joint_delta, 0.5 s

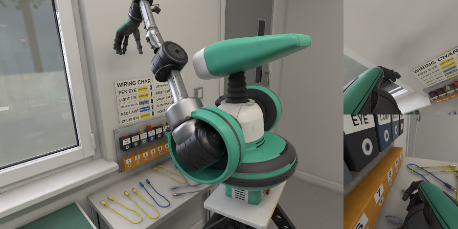R joints 85 47 -117 95 -142 87 1, 527 -348 62, 56 -13 -82, -23 -97 0, 43, tips 15 4 125, 16 79 111, 7 44 74, -10 40 66, -22 39 60. L joints 142 -17 -85 9 -90 100 -154, 515 -20 690, 3 0 -100, -100 0 -3, 96, tips 15 12 123, 21 -106 124, 4 -106 125, -13 -107 122, -28 -104 102. Torso joints 319. Base. Camera -227 649 666, 60 -75 -27, -79 -61 -5

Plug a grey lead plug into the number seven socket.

R478480498463491479510481t500514481i501489496m500500500r500499500l500500500 B500500500
